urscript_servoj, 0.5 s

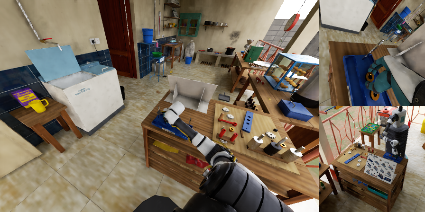R joints 8 45 100 26 -70 33, 482 -490 845, 1 -1 -100, 91 -41 1, 27, tips 15 24 124, 24 66 125, 6 65 126, -10 43 56, -22 42 51. Torso joints 320. Base. Head -40 36. Camera 85 -62 1432, 59 -52 -62, -64 -76 3
servoj([0.1373, 0.7851, 1.7517, 0.4481, -1.2193, 0.5762])
rq_move(184)
set_thumb([0.015, 0.024, 0.124])
set_index([0.024, 0.066, 0.125])
set_middle([0.006, 0.065, 0.126])
set_ring([-0.010, 0.043, 0.056])
set_little([-0.022, 0.042, 0.051])
set_torso([0.320])
set_base([0.000, 0.000, 0.0000])
set_head([-0.7001, 0.6203])

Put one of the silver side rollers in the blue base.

servoj([0.1372, 0.7856, 1.7526, 0.4487, -1.2201, 0.5767])
rq_move(153)
set_thumb([0.015, 0.020, 0.124])
set_index([0.024, 0.074, 0.125])
set_middle([0.006, 0.074, 0.126])
set_ring([-0.010, 0.041, 0.061])
set_little([-0.022, 0.041, 0.055])
set_base([0.000, 0.000, 0.0006])
